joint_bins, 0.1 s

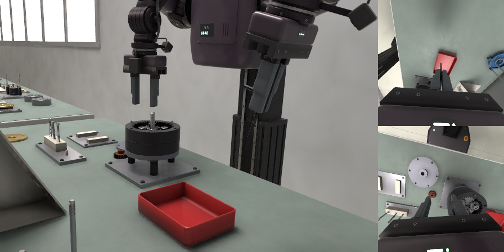R joints 121 15 -118 119 -58 17 -5, 363 -24 156, 0 1 -100, -29 96 1, 51. L joints 142 70 -144 91 -80 29 24, 459 428 222, 4 -26 -97, 99 14 0, 5. Torso joints 778. Base. Camera 855 725 293, -64 -74 -22, -76 65 4

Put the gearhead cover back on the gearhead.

129 136 122 138 130 122 117 124 128 128 128 128 128 128 128 0 128 128 128 128
